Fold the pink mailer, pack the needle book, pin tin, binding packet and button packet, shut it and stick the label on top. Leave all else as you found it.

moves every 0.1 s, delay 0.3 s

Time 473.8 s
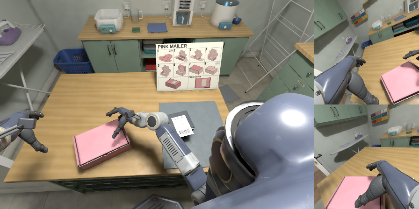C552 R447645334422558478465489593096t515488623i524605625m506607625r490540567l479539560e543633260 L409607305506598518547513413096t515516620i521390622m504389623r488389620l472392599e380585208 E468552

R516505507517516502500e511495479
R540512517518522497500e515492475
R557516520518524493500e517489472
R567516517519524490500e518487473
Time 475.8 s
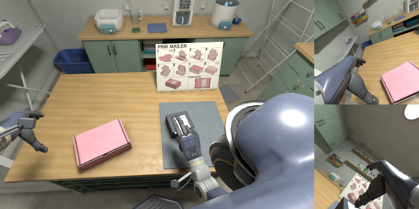C552 R521640322471538588481408534096t515488623i524605625m506607625r490540567l479539560e576600218 L409607306506598518547513413096t515516620i521390622m504389623r488389620l472392599e380585208 E468552

R495500487497496502500e501492495
R497500491498498502500e501495497
Re501498499
hold
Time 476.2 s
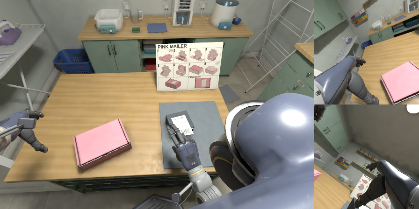C552 R516640314462543582481410538096t515488623i524605625m506607625r490540567l479539560e576595215 L409607306506598518547513413096t515516620i521390622m504389623r488389620l472392599e380585208 E468552

R501500499
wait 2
R505504501t500502501i500498501m500498501r500500499
R509508503501500501500t500510503i500494502m500494501r500501498l500501498
R513513505503501501500t500507501i500495501m500495500r500500499l500501500
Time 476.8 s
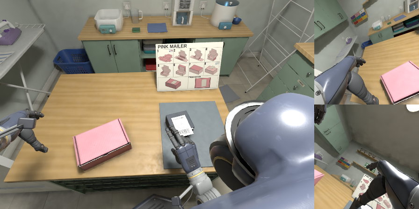C552 R516640313461543582482410539096t515488623i524605625m506606625r490540567l479539560e576595214 L409607306506598518547513413096t515516620i521390622m504389623r488389620l472392599e380585208 E468552

R517516506503502501500t500511500i500492500m500489499
R519518507503502501500t500509499i500492499m500489499r500500501l501500501
R519519507503502502500t500510500m500488500
R520519507503503502500t500511500i500492499m500488500
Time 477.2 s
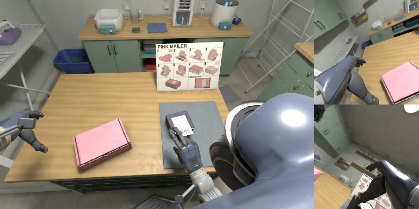C552 R521646315462540584484408536087t515497625i523598627m506600625r490540566l478540559e576599217 L409607306506598518547513413096t515516620i521390622m504389623r488389620l472392599e380585208 E468552

R520519508503502501500t500509500i500488500m500488500
R519520508503502501500t500510500i500487500m500489500
R518520508503502501500i500488500
R516519509502502501500t500508500i500495500m500495500
